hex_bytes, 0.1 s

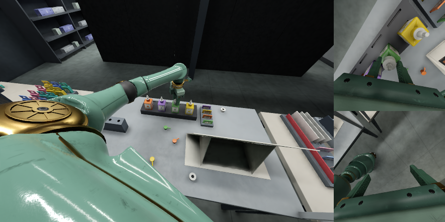R 549 196 -329, 0 100 0, 77 0 -63, 110. L 59 504 528, -1 100 -1, 32 -1 -95, 41. Base. Head 39 49. Camera 635, 0 75 66, 100 0 0

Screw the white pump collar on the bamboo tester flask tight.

8008008008008008000008047FE7FF80280A5659F9800800800800800
